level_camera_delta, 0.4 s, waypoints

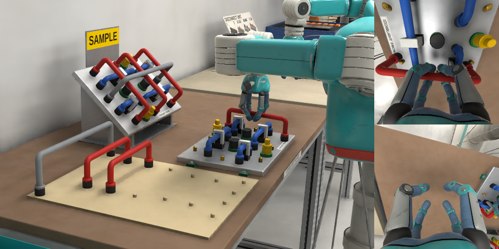R 349 324 1771, 0 100 0, -83 0 -55, 41, tips 0 -27 123, 27 0 124, 0 27 123, -27 0 123. L 207 412 1547, -1 100 -2, -93 -2 -37, 9, tips 0 12 123, 11 0 123, 0 -11 123, -11 0 123. Base. Camera 477, 1 27 96, 100 -3 0

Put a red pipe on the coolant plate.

Rt500500500i500500500m500500500r501500500 L499501500500501500509t500504500i505500501m500494501r495500501
